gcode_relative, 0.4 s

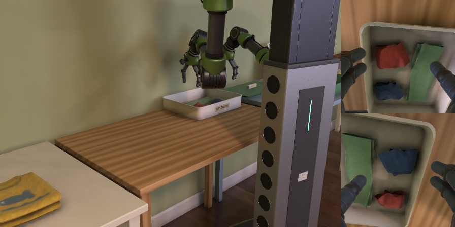R 568 -175 184, 1 0 -100, -88 -48 -1, 89, tips 0 -54 146, 12 52 147, -12 53 147. L 522 68 184, 1 0 -100, 97 24 1, 89, tips 0 54 146, 12 -52 147, -12 -52 147. Base. Camera -1006 971 589, 85 -43 -31, -46 -89 -1

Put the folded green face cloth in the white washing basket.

T1 G91 G1 X-13.3 Y-4.2 Z7.1 A0.0 B0.0 C0.0 S92.9
T2 G91 G1 X-12.9 Y4.7 Z6.9 A0.0 B0.0 C0.0 S92.3
